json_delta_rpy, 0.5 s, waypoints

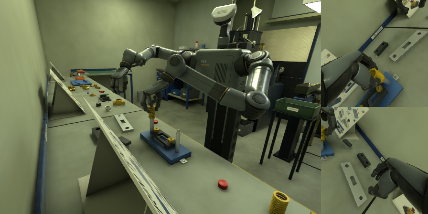R 564 -318 1037, 1 1 -100, 97 26 1, 29, tips 17 24 123, 26 70 125, 6 70 125, -13 40 67. L 559 -42 1004, 0 0 -100, -91 41 1, 24, tips 17 -28 124, 25 -68 125, 6 -68 124, -14 -43 56. Base. Camera 998 480 1232, -65 -69 -31, -73 68 2

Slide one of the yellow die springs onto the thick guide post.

{"right": {"position": {"x": -0.2, "y": 0.2, "z": 0.2}, "grip": 0.30, "thumb": {"thumb_x": 0.1, "thumb_y": 0.5, "thumb_z": 0.0}, "index": {"index_x": 0.3, "index_y": 0.0, "index_z": 0.0}, "middle": {"middle_x": 0.0, "middle_y": 0.1, "middle_z": 0.0}, "ring": {"ring_x": -0.1, "ring_y": 0.0, "ring_z": 0.1}}, "left": {"position": {"x": 0.6, "y": 0.6, "z": -66.0}, "rotation": {"roll": 0.0, "pitch": 0.0, "yaw": 0.1}, "grip": 0.10, "thumb": {"thumb_x": 0.6, "thumb_y": -11.9, "thumb_z": -2.9}, "index": {"index_x": 0.0, "index_y": 6.3, "index_z": -1.3}, "middle": {"middle_x": 0.0, "middle_y": 5.3, "middle_z": -1.2}, "ring": {"ring_x": 0.2, "ring_y": 0.4, "ring_z": 0.4}}}
